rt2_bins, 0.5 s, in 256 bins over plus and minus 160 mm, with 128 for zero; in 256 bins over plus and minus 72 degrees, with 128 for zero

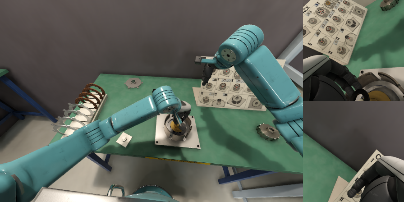R 557 -190 248, 4 -1 -100, 98 -17 4, 9, tips 15 30 125, 15 63 126, 6 44 74. L 434 -98 106, 1 -1 -100, -71 71 -1, 32, tips 15 -22 125, 24 -70 126, 7 -69 125. Base. Camera 135 8 546, 67 7 -74, 10 -100 0

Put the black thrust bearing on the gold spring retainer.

0 128 128 128 128 128 128 232 128 128 128 128 128 128 128 128 128 128 128 104 127 128 128 209 128 128 128 128 128 128 128 128 128 128 128 128
